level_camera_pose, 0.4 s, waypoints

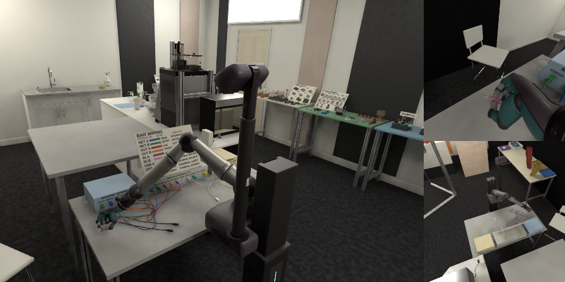R -481 863 1052, -15 85 -51, -96 0 28, 1, tips 17 35 106, 19 55 108, 7 45 63, -10 42 56, -22 42 51. Base. Camera 901, 1 34 94, 100 -4 0
R380716513485585449404500528001t500500500i500500500m500500500r500500500l500500500 B500500500

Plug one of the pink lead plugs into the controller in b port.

R381697514473560425406500533000t501511494i502489493r500501500
